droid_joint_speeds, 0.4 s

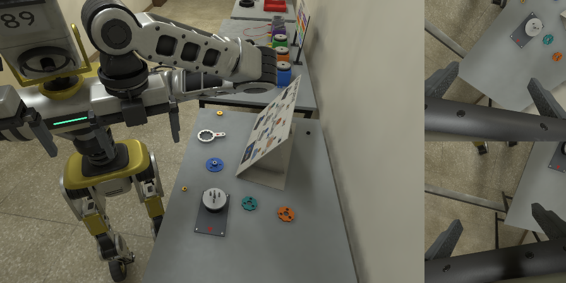R joints 116 21 -62 106 -52 115 -80, 272 -60 474, 0 0 -100, 0 100 0, 110. L joints 121 42 -72 110 -52 115 -99, 303 156 467, 0 0 -100, 0 100 0, 110. Torso joints 481. Base. Camera 649 170 786, -67 24 -70, 33 94 0

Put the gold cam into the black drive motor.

[0.00, 0.00, 0.00, 0.00, 0.00, 0.00, 0.00, 0.00, 0.00, 0.00, 0.00, 0.00, 0.00, 0.00, 0.00, 0.00, 0.000, 0.004, 0.000, 0.441]
